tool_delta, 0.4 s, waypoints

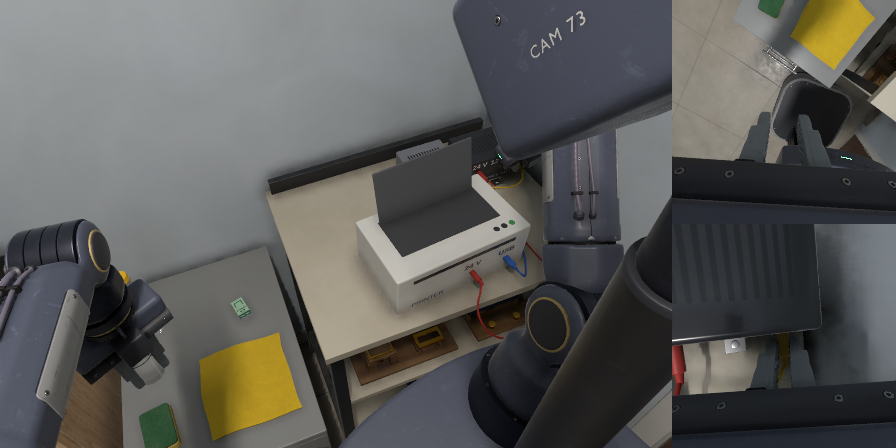R 370 776 871, 17 90 40, 90 -31 30, 11. L -294 558 278, 0 100 -2, 66 1 75, 27. Base. Camera 825, -6 74 67, 100 9 0

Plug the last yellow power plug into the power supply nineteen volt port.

R509499502500501500489 L500500500 B500500500
